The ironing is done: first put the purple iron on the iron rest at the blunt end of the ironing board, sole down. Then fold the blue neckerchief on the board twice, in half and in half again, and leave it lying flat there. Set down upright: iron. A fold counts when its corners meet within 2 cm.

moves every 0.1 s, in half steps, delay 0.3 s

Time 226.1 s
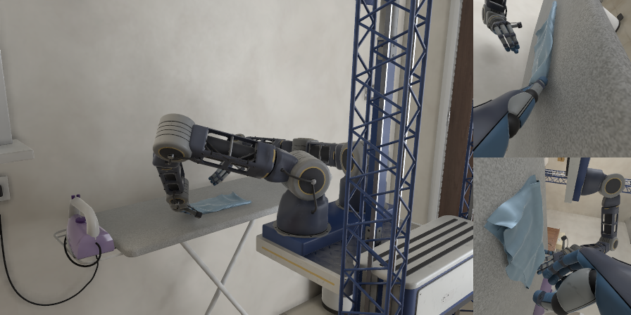C515 R476641686428563472525485404020t513523604i518555605m504556605r490556603e559606669 L450661626476596517476511404025t547413562i522380582m504371585r485379582e459563535

R496514498
R499510496
R500508497
R502504499
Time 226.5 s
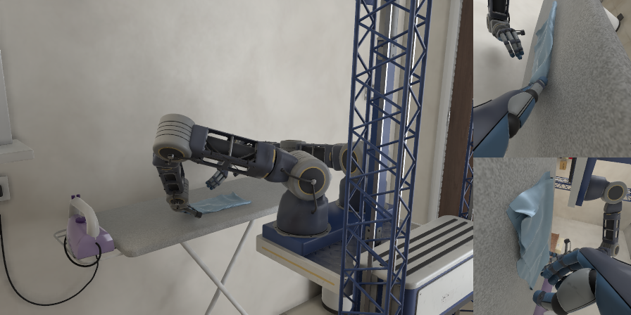C515 R474645686428562470528486405020t513523604i518555605m504556605r490556603e551606665 L450661626476596517476511404025t547413562i523380581m504371585r485379582e459563535

hold
hold
R504494499t500497500i500503500m500503500r500503500 L502496499
R504490499 L502490499
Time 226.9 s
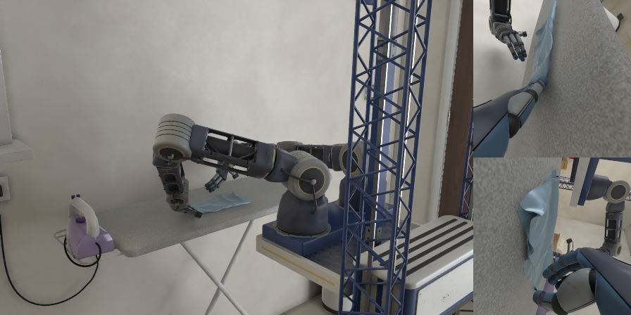C515 R473647685428563470528486405020t513523604i518555605m504556605r490556603e550607664 L450661626476596516476510404025t547413562i523380581m504371585r485379582e459563535

R507488499499506496500i500503500 L500488497
R510486499498512491500 L498486494i499500500
R516486500498518486500 L493480480i499499499
R516484500497522481500 L487476466
